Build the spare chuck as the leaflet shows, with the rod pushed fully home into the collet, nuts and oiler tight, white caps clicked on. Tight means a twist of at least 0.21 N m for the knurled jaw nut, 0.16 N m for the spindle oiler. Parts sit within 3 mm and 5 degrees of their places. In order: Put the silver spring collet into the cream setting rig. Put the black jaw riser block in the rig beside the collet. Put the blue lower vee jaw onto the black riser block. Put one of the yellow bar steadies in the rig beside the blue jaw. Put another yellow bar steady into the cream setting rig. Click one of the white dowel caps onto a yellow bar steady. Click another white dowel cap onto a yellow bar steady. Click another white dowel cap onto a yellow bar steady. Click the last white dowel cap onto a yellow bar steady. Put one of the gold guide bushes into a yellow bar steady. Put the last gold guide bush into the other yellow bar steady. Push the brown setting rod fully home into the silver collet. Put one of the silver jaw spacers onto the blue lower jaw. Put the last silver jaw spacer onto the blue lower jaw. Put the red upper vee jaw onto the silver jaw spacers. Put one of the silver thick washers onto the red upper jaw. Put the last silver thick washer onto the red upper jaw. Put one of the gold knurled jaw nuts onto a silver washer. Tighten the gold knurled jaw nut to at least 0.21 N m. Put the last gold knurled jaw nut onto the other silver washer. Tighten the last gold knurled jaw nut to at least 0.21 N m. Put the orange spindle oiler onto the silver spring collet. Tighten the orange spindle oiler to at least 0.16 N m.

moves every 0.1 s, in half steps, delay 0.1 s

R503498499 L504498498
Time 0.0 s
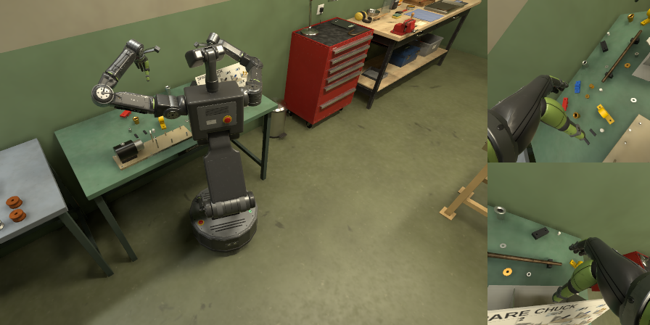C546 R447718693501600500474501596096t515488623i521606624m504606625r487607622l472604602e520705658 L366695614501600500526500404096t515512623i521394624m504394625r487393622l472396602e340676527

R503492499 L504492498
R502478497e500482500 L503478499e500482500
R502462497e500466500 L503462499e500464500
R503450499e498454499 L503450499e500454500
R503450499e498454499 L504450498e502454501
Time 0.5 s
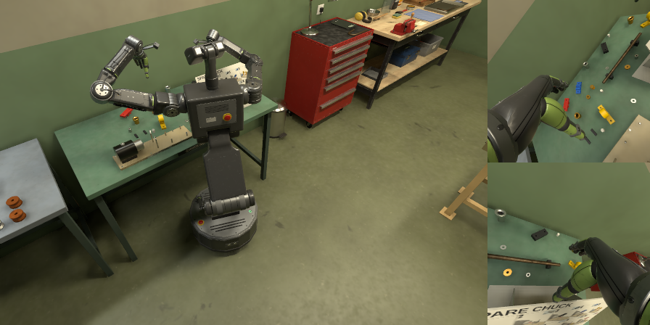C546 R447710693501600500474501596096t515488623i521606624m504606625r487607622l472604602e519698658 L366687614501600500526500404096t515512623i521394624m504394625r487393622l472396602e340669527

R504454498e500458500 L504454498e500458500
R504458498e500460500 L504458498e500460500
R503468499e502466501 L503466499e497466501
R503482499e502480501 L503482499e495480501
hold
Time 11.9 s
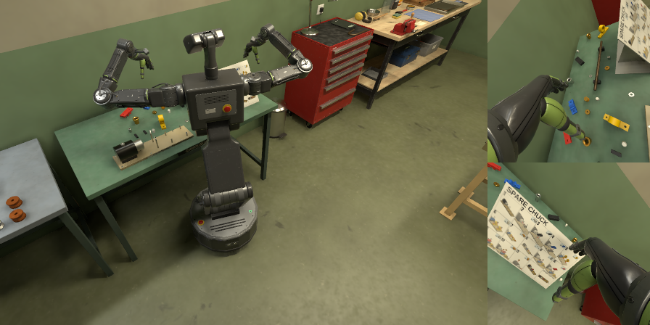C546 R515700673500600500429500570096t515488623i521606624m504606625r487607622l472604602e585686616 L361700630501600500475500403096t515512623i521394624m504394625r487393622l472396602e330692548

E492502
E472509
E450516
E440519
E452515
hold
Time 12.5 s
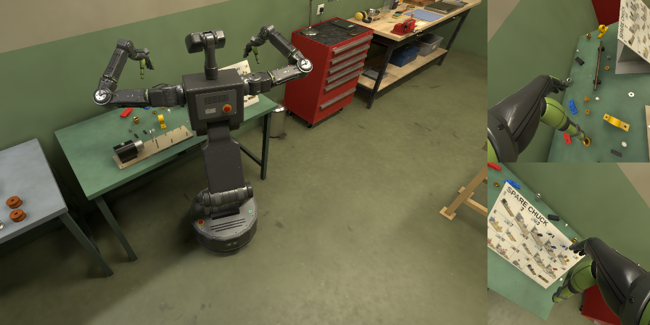C546 R515700673500600500429500570096t515488623i521606624m504606625r487607622l472604602e585686616 L361700630501600500475500403096t515512623i521394624m504394625r487393622l472396602e330692548

hold
hold
hold
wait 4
Li501500500r500513502l500503502
Li502500500m501500500r501546492l502524507
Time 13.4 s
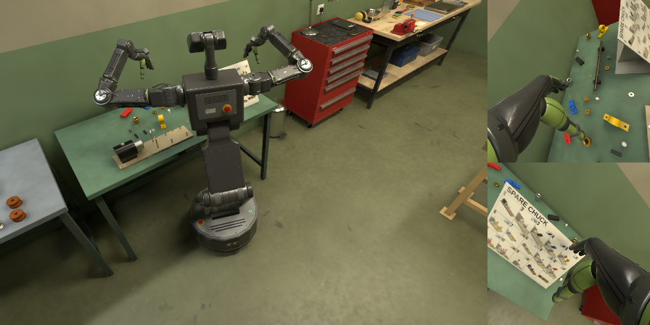C546 R515700673500600500429500570096t515488623i521606624m504606625r487607622l472604602e585686616 L361700630501600500475500403096t515512623i521394624m504394625r487397622l472396603e330692548

Li502500500m502500500r502560468l506556494
Lr502547450l507560465
Lr502519457l504535454
Lr501504477l501507468
Ll500499487
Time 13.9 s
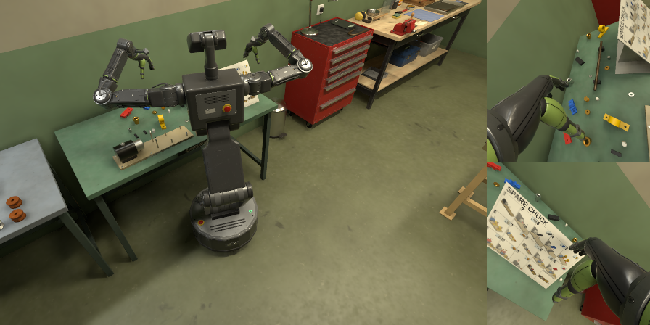C546 R515700673500600500429500570096t515488623i521606624m504606625r487607622l472604602e585686616 L361700630501600500475500403096t515512623i523394624m506394625r490460569l478462565e330692548

Lt500498501i500503501m500502500r500500497l501499495
L499508510501494496500t500488501i500515501m500512500
L496520530501486488500t500489501
L493532546501480482500t500487500i501511500m500512500
L491540554502476478500t500497500i501499500m500501500
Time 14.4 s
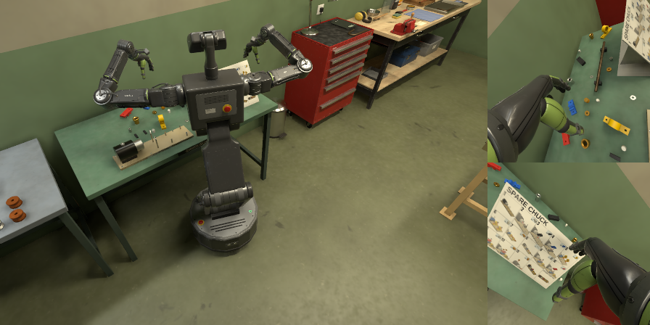C546 R515700673500600500429500570096t515488623i521606624m504606625r487607622l472604602e585686616 L360703635507600500482502402079t515501624i523409626m506405625r490460566l479461560e330694550

L491544556503474476500t500489501i500505500m500506500r500500498l500500498
L491544556503474476500t500495500i500504500r500499500l500500499
L491544556503474476500
L490542557503472476500t500496500i500502500m500503500
L492544558505472476500t500501500i500500499m500501500l500500501
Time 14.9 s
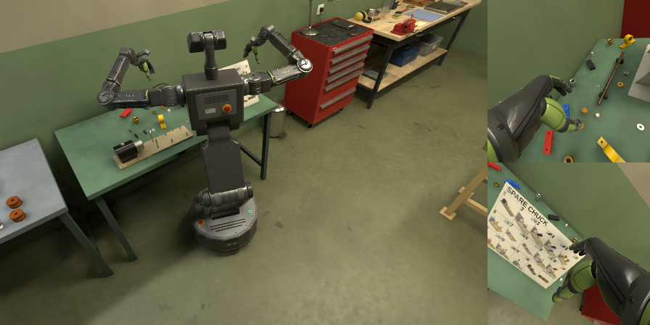C546 R515700673500600500429500570096t515488623i521606624m504606625r487607622l472604602e585686616 L359716651529596506507504400064t515492624i524414626m506412625r490459566l479461559e331700556

L493548556505474476500m500501500r500501500
L493550556506474477500i500499500
L491550556508472477500
L493552556508472477500
L493554556510474478500
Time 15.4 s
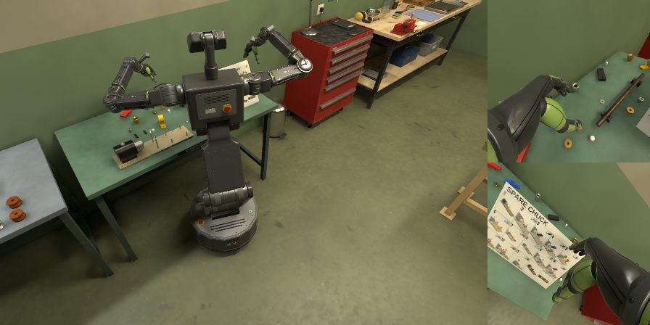C546 R515700673500600500429500570096t515488623i521606624m504606625r487607622l472604602e585686616 L357730668546587520533504406065t515493625i524413625m506413625r490460566l479461560e333709562

L492556558512474478500
L491558556512472478500
L491560556514472479500e518538524
L493560556514472481500e524542527
L493560554516472481500
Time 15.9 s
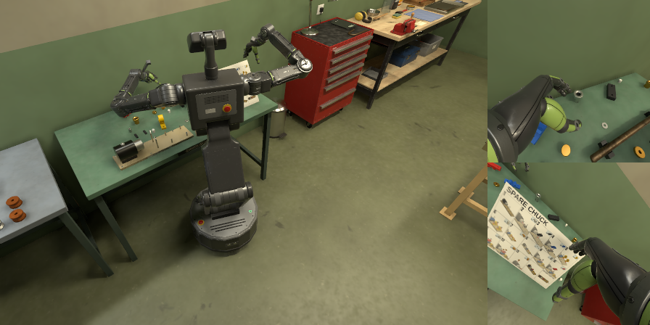C546 R515700673500600500429500570096t515488623i521606624m504606625r487607622l472604602e585686616 L355746685555573541556504417065t515493625i524413625m506413625r490460566l479461560e338720569

L493562554516472481500
L491562556516472481500
L491562556516472480500
L493554548513474483500
L496544538510480486500
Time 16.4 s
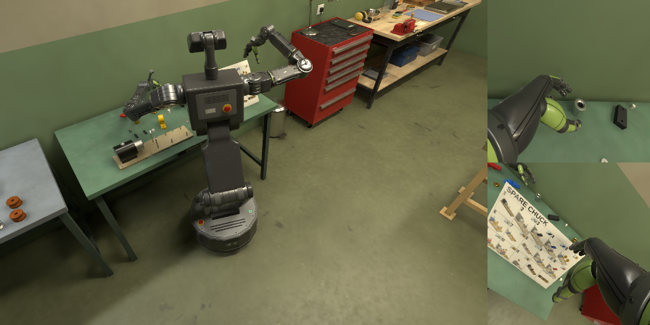C546 R515700673500600500429500570096t515488623i521606624m504606625r487607622l472604602e586686616 L354764701554555563575501434065t515493625i524413625m506413625r490460566l479461560e351735578

L497524524508488492500
L498508508
hold
L499496498500498500500
hold
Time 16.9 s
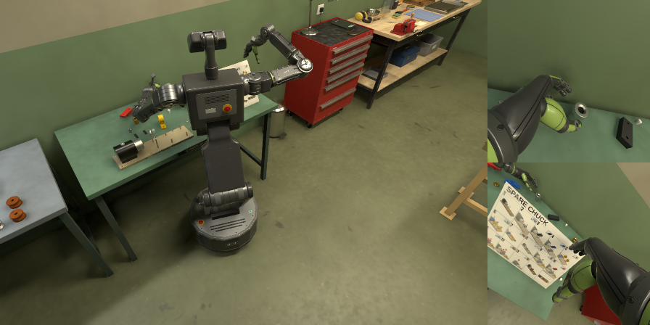C546 R515700673500600500429500570096t515488623i521606624m504606625r487607622l472604602e586686615 L353768705552550569580500440065t515493625i524413625m506413625r490460566l479461560e355738581

hold
hold
L510514509
L517532519
L524540525
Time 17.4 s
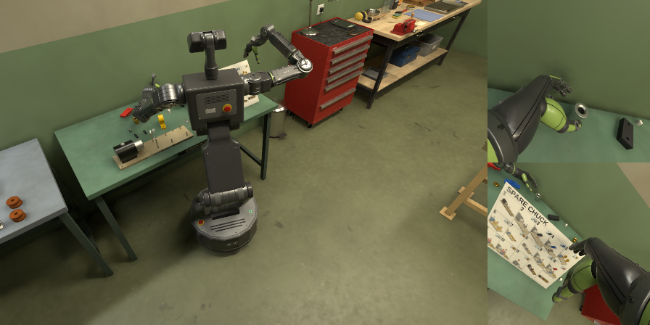C546 R515700673500600500429500570096t515488623i521606624m504606625r487607622l472604602e586686615 L355771707552550569580500440065t515493625i524413625m506413625r490460566l479461560e358739584

L525540528
L524530527
L517520521
L509508511
hold
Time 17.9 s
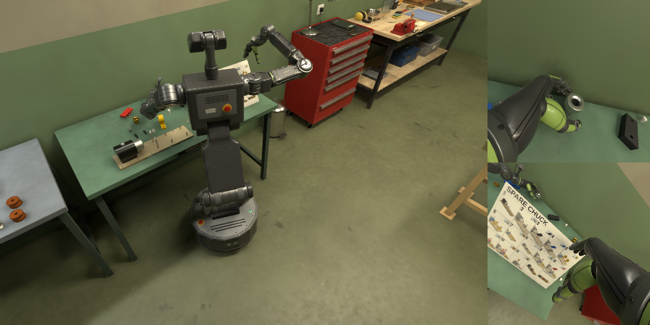C546 R515700673500600500429500570096t515488623i521606624m504606625r487607622l472604602e586686615 L360779714552550569580500440065t515493625i524413625m506413625r490460566l479461560e364739592

hold
Lt500495500i500505500m500505500
hold
Li500505500m500505500
Lt500496500i500505500m501505500
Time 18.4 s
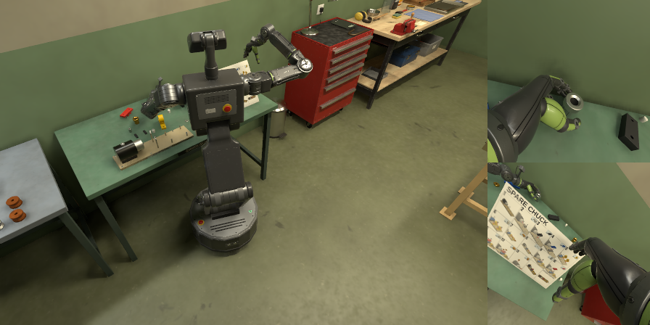C546 R515700673500600500429500570096t515488623i521606624m504606625r487607622l472604602e586686615 L361779714552550570580500440055t515489625i524418625m506418625r490460566l479461560e364740592

Lt500496500i500505500m501505500
Lt500496500i500505500m500505500
Lt500496500i500505500m500505500
Lt500496500i500505500m500505500
Lt500496500i500501500m500505500
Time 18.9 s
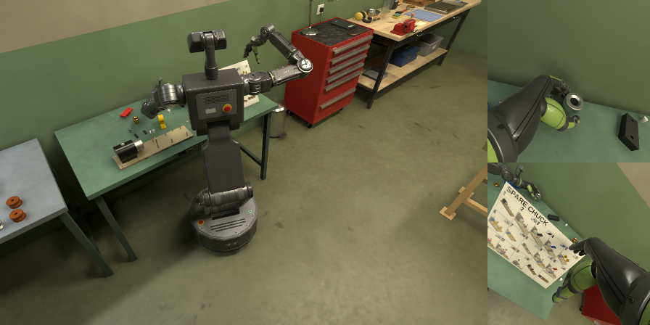C546 R515700673500600500429500570096t515488623i521606624m504606625r487607622l472604602e586686615 L361779714552550570580500440042t515483625i524425626m506426625r490460566l479461560e364740592

Lt500496500i500499500m500505500
Lt500495500i500499500m500505500
Lt500495500m500505500
Lt500499500i500501500m500501500
Lt501493498i499505499m500504498r500499499l500500499
Lt501485497i499508499m499507497r500500497l501500497
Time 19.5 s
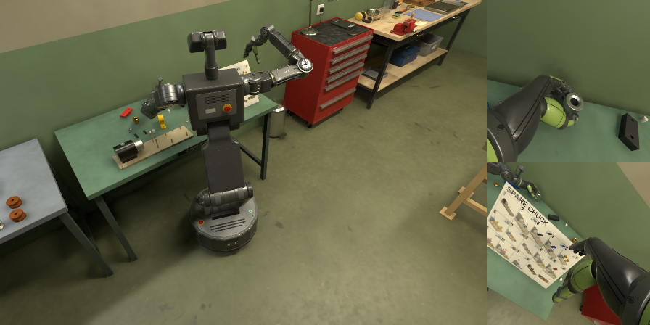C546 R515700673500600500429500570096t515488623i521606624m504606625r487607622l472604602e586686615 L360779714552550570580500440035t515479625i524426625m507431626r490460566l478461560e364740592

L501498498t502479495i499510498m499510496
Lt502481495i499510498r500500497l501500497
L501492496t502485496r500500497
L501472496t502487497m500508498r500500497l500500498
L501448496r500500497l500500498
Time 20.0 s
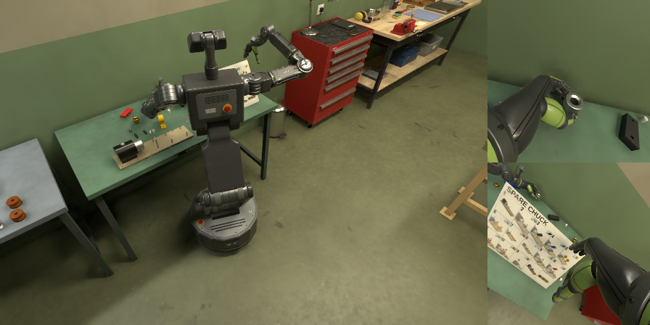C546 R515700673500600500429500570096t515488623i521606624m504606625r487607622l472604602e586686615 L361779714552550569580500440030t514475624i523427625m506433625r490460562l479461556e364740592

L506426487500500500500t502484496m500509497r500500497l500499498
L512414478t503481495i499511498m500509497r500499497l500499498
L516412473t503479494i499512497m500510496l500499498e480498476
L518418474l500499498e480494482
L516434480r499499499e484494489
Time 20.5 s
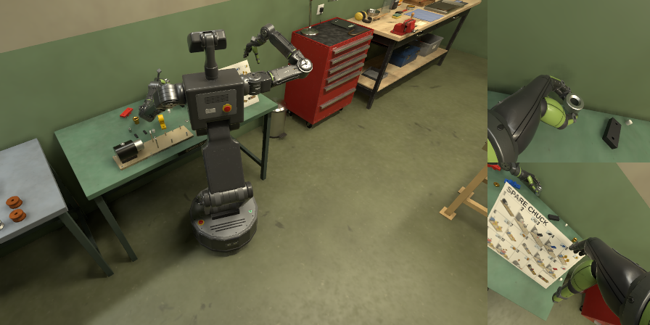C546 R515700673500600500429500570096t515488623i521606624m504606625r487607622l472604602e586686615 L364757710551550569580500441029t515475624i523428625m506434625r490459557l478459552e360741585

L513450485l500499499
L505470491
Li499511498r500499499
L501496498
hold
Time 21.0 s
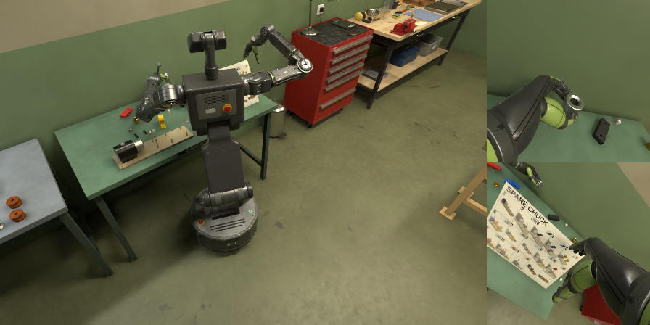C546 R515700673500600500429500570096t515488623i521606624m504606625r487607622l472604602e586687616 L365751708552550569580500440029t515475624i523428625m506434625r490458556l478458551e358740584

hold
hold
B498499504
B491496515
B482491531
